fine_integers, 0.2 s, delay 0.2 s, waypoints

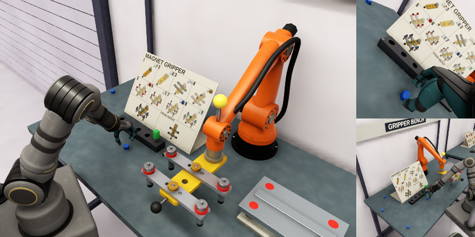R 395 220 43, -1 0 -100, 98 21 -1, 38, tips 13 14 104, 18 64 105, 3 65 105. Base. Camera 128 -611 782, 42 68 -60, 86 -52 1
39457,22008,4335,-19755,-24350,80,3831,1282,1366,10407,1800,6429,10492,343,6484,10521,0,0,0

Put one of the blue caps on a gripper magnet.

39425,21980,3452,-19873,-24289,73,3810,1291,1373,10408,1804,6434,10490,346,6490,10518,16,-12,2
